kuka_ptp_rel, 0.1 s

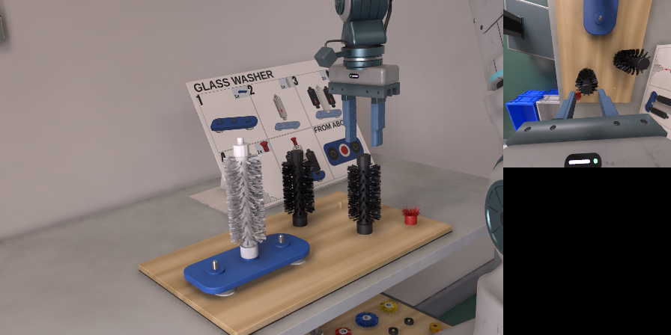R joints 17 24 2 100 -1 57 -123, 544 -132 186, 0 1 -100, 95 32 0, 42. Torso joints 511. Camera -234 418 434, 88 -38 -29, -42 -91 -7

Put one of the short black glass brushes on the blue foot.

PTP_REL {A1 0.01, A2 0.28, A3 0.01, A4 0.22, A5 -0.02, A6 -0.49, A7 0.02}
